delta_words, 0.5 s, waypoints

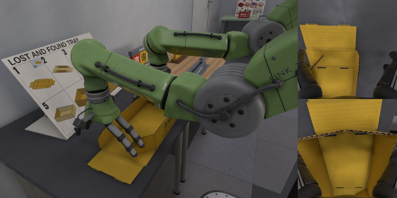R 18 383 601, -2 100 0, 87 2 -49, 126, tips 18 -102 127, 18 101 129, -18 104 127, -18 -103 128. L -137 377 418, 0 100 0, -88 0 47, 126, tips 18 101 127, 18 -102 129, -18 -103 128, -18 100 130. Base. Camera 1169, -2 49 87, 100 5 0

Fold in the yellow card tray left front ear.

R right 4 down 10 tipright 1t500500499i500501500m500496503r500504504 L right 22 up 1 away 70 tipaway 0t500500499i500499499m500501500r500502499 B500500500
